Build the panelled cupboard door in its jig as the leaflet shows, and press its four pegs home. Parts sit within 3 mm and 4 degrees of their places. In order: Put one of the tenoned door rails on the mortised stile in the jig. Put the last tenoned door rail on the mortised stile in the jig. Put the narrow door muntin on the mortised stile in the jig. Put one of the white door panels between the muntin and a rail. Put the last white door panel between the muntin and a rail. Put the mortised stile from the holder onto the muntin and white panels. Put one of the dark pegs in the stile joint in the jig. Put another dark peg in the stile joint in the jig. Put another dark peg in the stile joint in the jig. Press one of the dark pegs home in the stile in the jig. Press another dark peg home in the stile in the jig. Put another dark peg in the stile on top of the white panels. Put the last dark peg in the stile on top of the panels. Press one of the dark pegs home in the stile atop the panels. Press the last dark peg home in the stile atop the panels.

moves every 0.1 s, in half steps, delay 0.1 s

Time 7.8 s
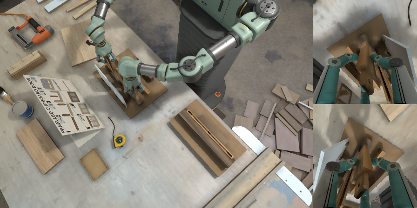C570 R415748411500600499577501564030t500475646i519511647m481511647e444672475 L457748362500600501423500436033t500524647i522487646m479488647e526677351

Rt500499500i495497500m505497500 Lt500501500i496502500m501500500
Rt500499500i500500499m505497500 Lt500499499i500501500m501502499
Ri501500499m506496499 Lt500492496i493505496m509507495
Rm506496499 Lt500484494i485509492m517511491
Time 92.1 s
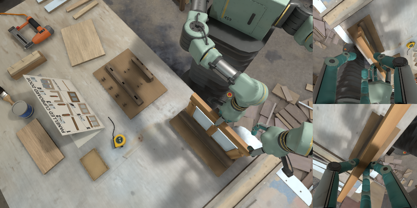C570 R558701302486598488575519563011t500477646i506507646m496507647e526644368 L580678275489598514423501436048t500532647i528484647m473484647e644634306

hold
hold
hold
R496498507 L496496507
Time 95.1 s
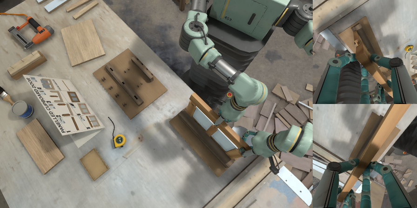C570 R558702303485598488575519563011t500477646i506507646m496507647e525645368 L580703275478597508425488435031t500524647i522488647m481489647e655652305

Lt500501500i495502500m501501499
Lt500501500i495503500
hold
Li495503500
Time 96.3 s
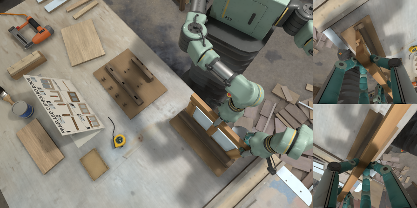C570 R558704303491599492577512563011t500477646i506507646m496507647e524646368 L580705276484598511424495436012t500521646i506492642m494492642e652652304

L499506502i486520486m513519487
R500500506501500496500 L501500503501500496500
L503496505
Lt500473484i488520486m512519487
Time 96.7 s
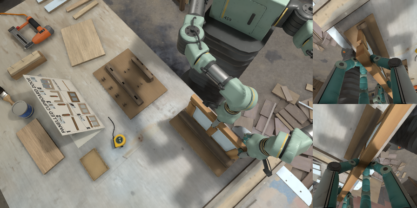C570 R558706303497600494577506563011t500477646i505507646m496507647e523649368 L580707275489598514423501436012t500522646i505492643m494492642e648651303

hold
L501498503i488521487m511520488
R499498504499498502500 L501500503
L503500503497498501500t500472484i490521487m510520488
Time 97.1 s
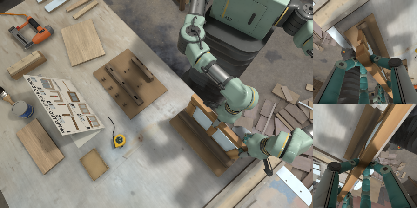C570 R558706303497600494577506563011t500477646i505507646m496507647e523649368 L581707276489598514423501436011t500522646i506493643m494492642e648651303

R501498504
Li491521488m509520489
hold
hold
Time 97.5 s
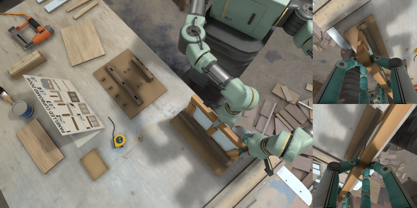C570 R558706303496600494577507564011t500477646i505507646m496507647e524649368 L581708275488598513424499436011t500523646i506493643m494493642e649652304

Li492521489m507520490
R496498505
R496500505497500501500 L501498504t500471483i493522489m506521490
R496500505 L501500504
hold
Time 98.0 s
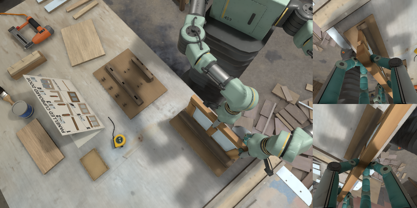C570 R558707303496600493577507564011t500477646i505507646m496507647e524650368 L581708276488598513424499436011t500523646i506493643m494493642e649652304

Lt500470483i494521490m505521491
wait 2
R498500506 L499498502
R498504506 L499504502
R498508506 L499508502
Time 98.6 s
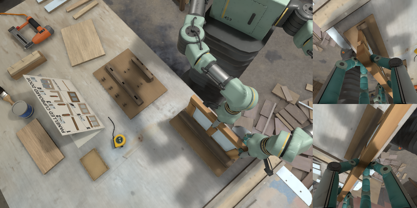C570 R558707303496600493577508564011t500477646i505507646m496507647e523650368 L581708275488598513424499435011t500523646i506493643m494493642e649652304

R498508506 L501508503
R498510506 L499508502
R498510506 L501510503
R498512506 L501514503
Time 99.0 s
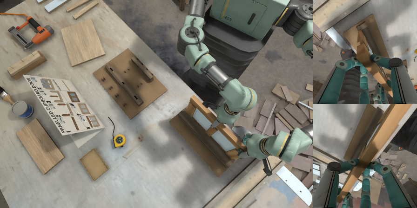C570 R558709303496600493577508564011t500477646i505507646m496507647e523651368 L581710276488598513424499436011t500523646i506493643m493493643e649653303

R496510505 L500510500
R498510506 L500508500
R498508506 L499508502
R498508506500500500500 L501508503
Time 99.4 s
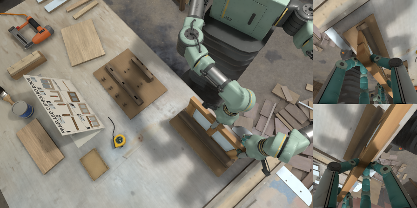C570 R558712303496600493577508564011t500477646i505507646m496507647e523653368 L581712275488598513423499436011t500523646i506493643m493493643e649654303

R498508506 L501510504498498499500t500469482i495521490
R499510504 L501508503
R499508504 L501510503
R499506504 L501506503
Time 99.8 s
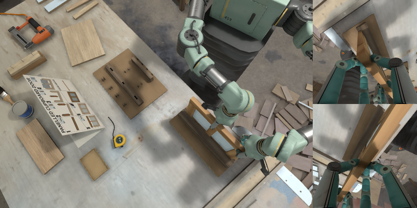C570 R558714303496600493577507564011t500477646i505507646m496507647e523654367 L581715275488599513424499435011t500523646i506493643m494493643e649656303

hold
hold
hold
hold
R499498504
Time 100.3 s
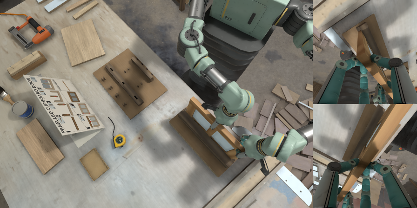C570 R558714303496600493577508564011t500477646i505507646m496507647e523655367 L581715276488598513424499435011t500523646i506493643m494493643e649656303

hold
hold
hold
R499496504 Lt500469481i495521491m504521492
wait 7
R499498504t500522489i476483479m525482478 Lt500474486i495516493m504516493
R500500506t500509497i490493494m510492494 Lt500489496i498505498m502505498
R500504506t500499500i501500500m499500500 L501502503t500501500i501500500m499500500
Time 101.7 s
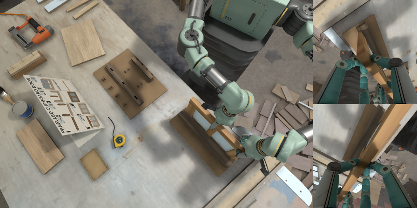C570 R558714303496600493577507564011t500477646i505507646m496507647e523654367 L581715275488598513424499435012t500523646i506493643m494493643e649656303

Rt500498500i502501500m498501500 Lt500502500i502499500m498499500
Rt500498500i502502500m498502500 Lt500503500i503499500m497499500
Rt500497499i503502499m497502499 Lt500503499i504499500m496499500
Rt500489500i516507500m485507500 Lt500511500i519492502m482492502
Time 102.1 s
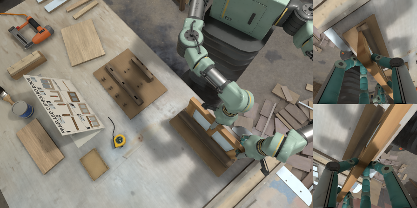C570 R558715303496600493577508564017t500474647i508508647m493508647e523655367 L581716275488599512424499435017t500526646i508492643m492492643e649656303

R500498506t500485500i520508500m479509500 Li518492503m482492503
Rt500491500m482507500 Lt500505501i515493503
Rt500499500 Lt500498500
Rt500505500 Lt500497500i504499501m497499501
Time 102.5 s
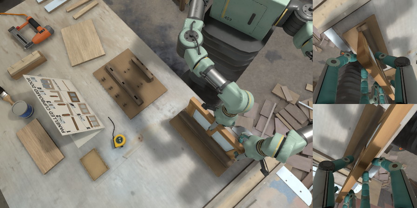C570 R558715303496600493577508564049t500461647i525515647m476516647e523655367 L581716275488599513424499435047t500536647i525485646m475484645e649656303

R499496504t500506500m498500500 Li502500500m498500501
R499494504 L499494504
R499480504 L499482504
R499462504 L499464504
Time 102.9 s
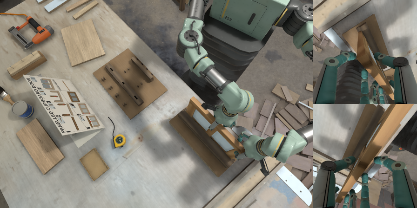C570 R558715303496600493577508564050t500466647i528517647m472517647e523655368 L581716275488599513424499435049t500533647i528484647m472484647e649656303

R494434506 L499440504
R487418513i499499500m501499500 L496422507
R470426528i500499500m500499500 L486424525t500499500
R449450547m501499500 L473440546t500497500i498501500m502501500
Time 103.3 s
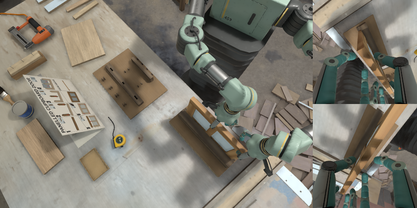C570 R557706303496600493577508564050t500467646i528517647m472516647e522649368 L581707275488599512424499435049t500533647i528484647m472484647e649652304

R425476564t500501500 L456464570t500496499i495503499m505503499
R408490576t500502500i499500500 L441480584t500498500i498501500m502501500
R400496581t500503500i495498499m505498499 L435488590t500497499i496502499m504503499
R404498583t500502500i499499500m501500500 L439492585t500492498i491505497m509506497
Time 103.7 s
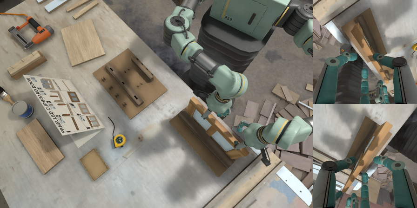C570 R546699313496600493577508564048t500468646i528516647m473515647e506644375 L574700285488599512424499435043t500530646i525485646m475485646e646648304

R403496584e398506568 L454494571t500499500i499501500m501501500
R403496586i500500501m500499500e403508574 L468496555t500496499i494503498m506503498
R402498584m499500500 L483496532t500503502i504498502m496497502
R401500579m501500500 L493498517t500502501
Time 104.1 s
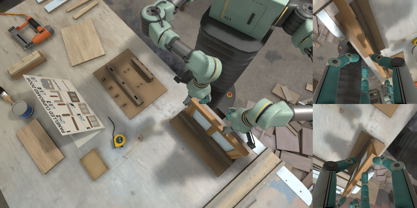C570 R528699327496600492577508564044t500470646i526515647m474515647e487644387 L565699298489599512424499435033t500526645i521488645m479488645e641648303

R400498581t500501500i499500500
R403496586m501500500
R404496589t500503499i495497498m504497499
R407496588t500501500i499499499m501499500
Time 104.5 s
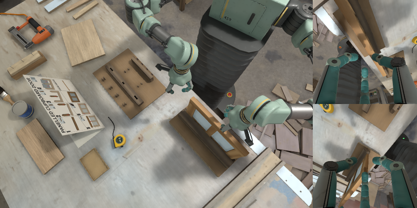C570 R510699342496600493577508564043t500470646i526515647m475515647e472645404 L564699300488599512424499435039t500528646i524486647m476486647e640649303

R408498584t500503500i496497499m504498499
R412498577t500500501i502501501m499501501
R425498562
R444496545
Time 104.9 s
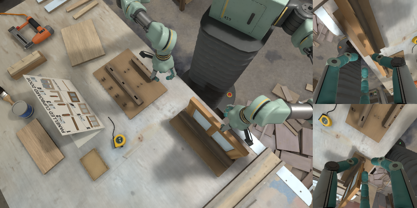C570 R494699357496600493577508564037t500473646i523513646m478513646e462645423 L564699300488599512424499435039t500528646i524486647m476486647e640649303

R469496526
Rm499500500
hold
hold
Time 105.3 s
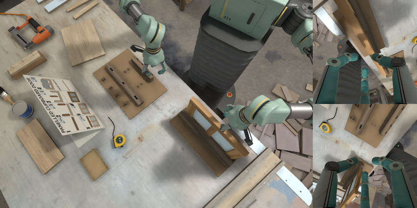C570 R486699363496600493577508564040t500472647i525514647m476514647e459645431 L564699300488599512424499435039t500528646i524486647m476486647e640649303

hold
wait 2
R503498503 L503496503
R504498501 L504496501
hold
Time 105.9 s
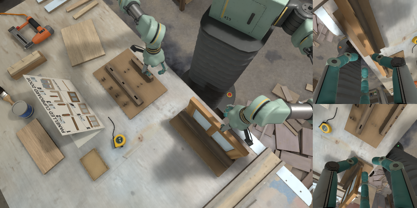C570 R486699363496600493577508564041t500472647i525514647m475514647e459645431 L564699300488599512424499435039t500528646i524486647m476486647e640649303

hold
hold
hold
B499499497
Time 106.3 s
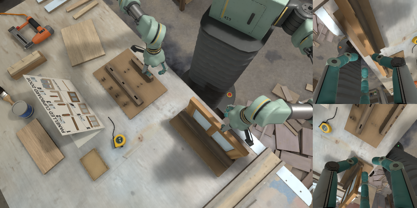C570 R487699362496600493577508564041t500472647i525514647m475514647e459645430 L564699300488599512424499435039t500528646i524486647m476486647e641649303

B493496488
B485491474
R501496509 B477487458
B470483445
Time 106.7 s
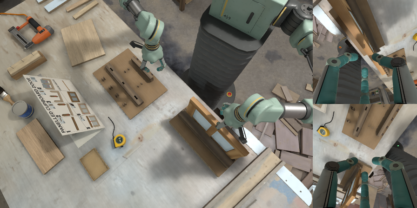C570 R484699371495600494580507560041t500472647i525514647m475514647e459645438 L558699304489598514421500439039t500528646i524486647m476486647e637649305

B464480435
B459478428
B457477424
B457477423
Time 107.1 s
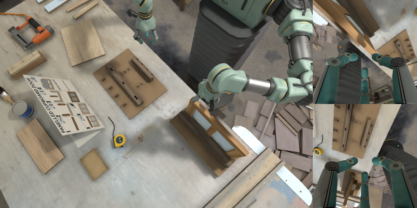C570 R476699412495600494590508544041t500472647i525514647m475514647e464645478 L537698333492599515411499455039t500528646i524486647m476486647e616648315

B459478426
B462480432
B468482442
B475485454
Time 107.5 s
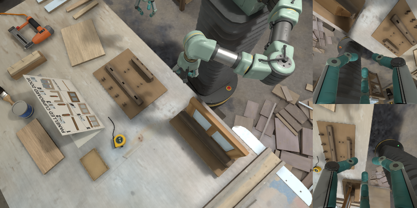C570 R478699455493600495597508525041t500472647i525514647m475514647e480645523 L521698365495599516404499474039t500528646i524486647m476486647e593649333

R502498494 B483490468
B491495483
hold
hold
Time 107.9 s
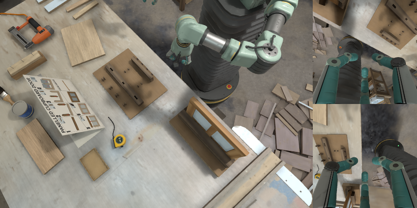C570 R481699472493600496598508517041t500472647i525514647m475514647e490645543 L516698379496599516402499482039t500528646i524486647m476486647e584649343

hold
hold
hold
hold
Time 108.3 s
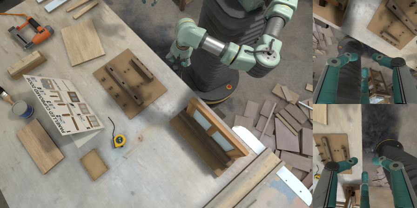C570 R480699470493600496598507517041t500472647i525514647m475514647e490645543 L516699377496599517402499481039t500528646i524486647m476486647e584649342

hold
hold
hold
R500508500496496499500t500501500i499499500m501500500 L501510496503504505500t500499500
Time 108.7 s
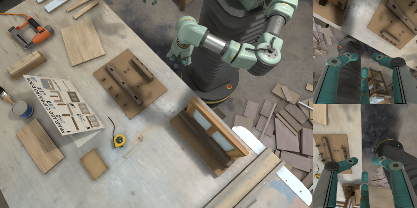C570 R480699471493600496598508517041t500472647i525514647m475514647e490645543 L516698378496599516402499481039t500528646i524486647m476486647e584649343

R497518503490492499500m502499499 L504524495505508510500t500501500m501500500
R494534504482484496500t500505499i494497498m506497498 L504548493513512519500t500497499i495503498m505503498
R491546503474476496500t500502500i498499500m502499500 L504566495517516526500t500498500i498501500m502501500
R488560498466470495500t500503499i496498499m504498499 L503582505522518535500t500496499i495503498m505503498
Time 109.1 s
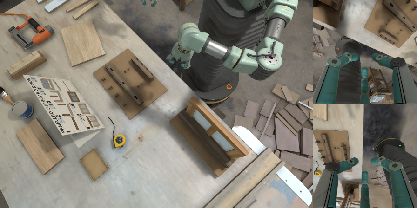C570 R479703471495599489597507523034t500475646i522513646m478512646e490648546 L516704377490597522401493486035t500527646i522487646m478487646e587653341

R488568492459468497500t500501500i501500500m499500500 L500584515526520542500t500499501i500500501m500500501
R492568487454470500500t500500501i500500501m500500501 L495576523529516547500t500497499i496502499m504502499
R495562484451472503500t500499500i501500500m499500500 L489562528528512551500t500499501i500500501m499500501
R499554479449474507500t500503499i495497499m504498499 L483548534528506551500t500497499i497502499m503502499
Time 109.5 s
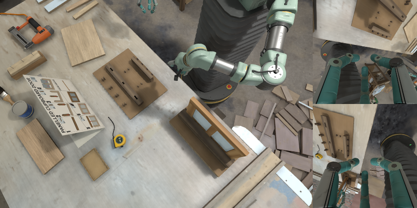C570 R477715468501593464591514539033t500476647i521512646m479512646e493662556 L515719380470587539405470494030t500524646i519489646m481489646e599669337

R502548475448476511500t500502500i498499500m502499500 L478536537527502553500t500499501i501500501m499500501
R500540468448482513500t500504499i496498499m504498499 L472530535527496553500t500498499i497502499m503502499
R496534465447488514500t500500501i500500501m500500501 L467524529525488552500t500500501i500500501m500500501
R491530462448494519500t500502499i497498499m503498499 L462520521524482550500t500498499i497501499m503502499
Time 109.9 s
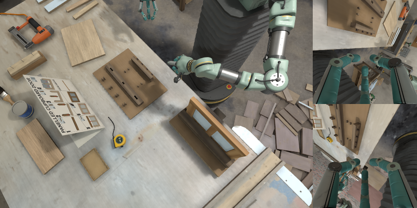C570 R477724462502578437584532544027t500479646i518510646m482511646e499675565 L510725386446566552419443488026t500522646i518490646m482490646e609683337

R490528465450498519500t500499501i501501501m499501501 L462514515521478547500t500501501i501499501m499499501
R493518477465500516500 L474508508513482531500e509532511
L490502505505490516500t500501501e495488496
L499496502e486458485
